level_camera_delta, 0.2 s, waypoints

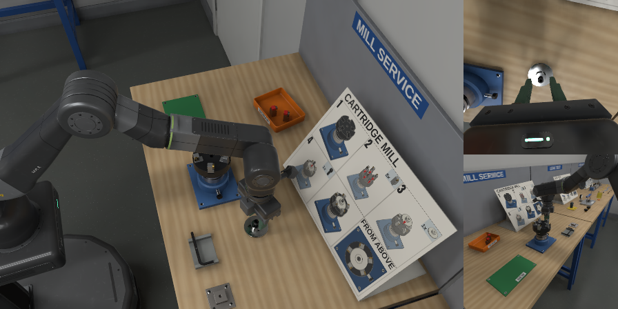R 60 973 518, 0 100 0, 57 0 -82, 36. Camera 1025, 0 80 59, 100 0 0

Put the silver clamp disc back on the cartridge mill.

R500516501500500500500
